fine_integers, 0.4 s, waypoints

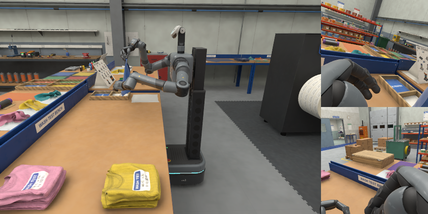R 518 51 415, -11 67 -73, 92 34 18, 0, tips 12 45 123, 23 46 123, 6 55 127, -13 48 121. L 539 245 211, -5 -85 -53, -97 16 -17, 40, tips 17 -19 124, 26 -75 125, 6 -75 125, -15 -75 121. Base. Camera 299 1761 606, -4 -94 -35, -100 4 1
51754,5092,41520,-13832,-21331,-7415,0,1216,4464,12271,2336,4568,12328,560,5479,12742,-1264,4792,12122,53921,24479,21148,14024,-18230,9679,4004,1671,-1853,12368,2608,-7496,12495,560,-7516,12467,-1512,-7535,12111,0,0,0

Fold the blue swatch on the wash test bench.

51761,5092,41523,-13812,-21343,-7418,0,2181,7591,10625,2179,2880,11400,560,3827,11852,-1308,4775,12116,53924,24483,21146,14024,-18230,9679,3982,1662,-1874,12367,2616,-7484,12496,560,-7508,12470,-1520,-7520,12110,6,1,-4
